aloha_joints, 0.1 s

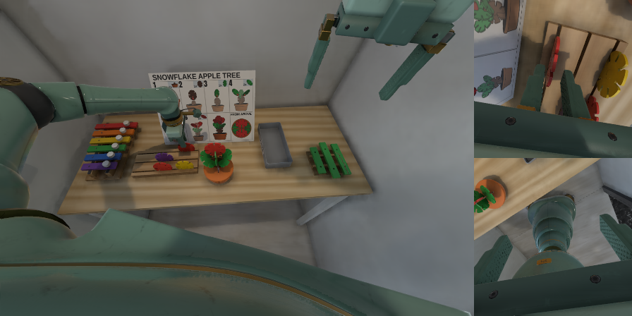R joints 128 28 -97 102 -97 113 -144, 400 -95 471, 0 0 -100, 0 -100 0, 110. L joints 79 52 -103 86 102 -75 -12, 475 339 89, 0 0 -100, -94 -33 0, 22. Torso joints 394. Base. Camera 115 17 637, 52 14 -84, 25 -97 0
[1.371, 0.912, -1.798, 1.502, 1.783, -1.312, -0.218, 0.20, 2.235, 0.489, -1.693, 1.783, -1.690, 1.979, -2.518, 1.00, 0.394, 0.000, 0.000, 0.000]

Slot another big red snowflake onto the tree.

[1.345, 0.879, -1.826, 1.449, 1.760, -1.248, -0.250, 0.20, 2.236, 0.489, -1.692, 1.784, -1.690, 1.980, -2.518, 1.00, 0.393, 0.000, 0.000, 0.000]
